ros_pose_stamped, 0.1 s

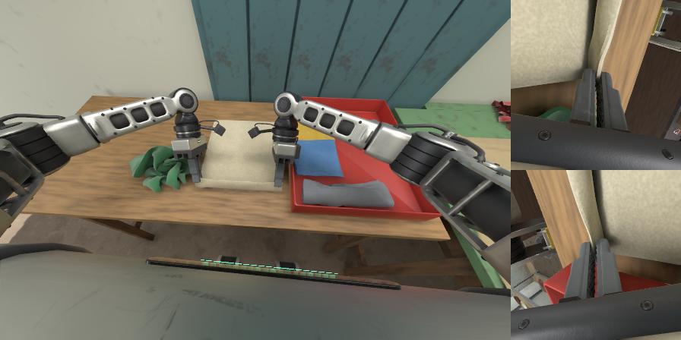R 347 -38 833, -62 3 -79, 79 4 -62, 5. L 341 199 832, -62 -12 -78, -78 1 62, 4. Base. Head 5 58. Camera 109 6 1270, 53 5 -85, 9 -100 0
right_pose: {position: {x: 0.3473, y: -0.0384, z: 0.8328}, orientation: {x: -0.659, y: -0.677, z: 0.215, w: 0.247}}
right_gripper: {position: 0.0048}
left_pose: {position: {x: 0.3405, y: 0.1986, z: 0.8319}, orientation: {x: 0.676, y: -0.657, z: -0.190, w: 0.274}}
left_gripper: {position: 0.0043}
base: {forward: 0.0000, left: 0.0000, turn_left: 0.000}
head: {pan: 0.088, tilt: 1.011}

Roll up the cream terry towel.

right_pose: {position: {x: 0.3544, y: -0.0378, z: 0.8262}, orientation: {x: -0.644, y: -0.666, z: 0.253, w: 0.279}}
right_gripper: {position: 0.0059}
left_pose: {position: {x: 0.3480, y: 0.1992, z: 0.8259}, orientation: {x: 0.663, y: -0.644, z: -0.226, w: 0.308}}
left_gripper: {position: 0.0057}
base: {forward: -0.0001, left: 0.0000, turn_left: 0.000}
